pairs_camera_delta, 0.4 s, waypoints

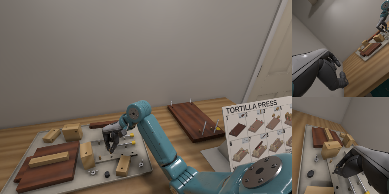R -146 212 563, -13 96 26, -85 -25 46, 0, tips 15 38 124, 16 52 126, 7 44 65. L -500 303 54, -12 53 84, 22 84 -50, 12, tips 18 -28 106, 18 -66 107, 7 -43 74. Base. Head -44 29. Camera 516, 0 -88 -48

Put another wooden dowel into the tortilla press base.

R: position x=+36 y=-52 z=+20 rotation rx=+0.1 ry=+0.4 rz=+0.3 thumb thumb_x=+1 thumb_y=+7 thumb_z=-2 index index_x=+1 index_y=-7 index_z=-2 middle middle_x=+0 middle_y=+0 middle_z=+0 | L: position x=+0 y=+0 z=+0 grip=+1 thumb thumb_x=+0 thumb_y=+1 thumb_z=+0 index index_x=+0 index_y=+0 index_z=+0 middle middle_x=+0 middle_y=+0 middle_z=+0 | base forward=+0 left=+0 turn_left=+0.0
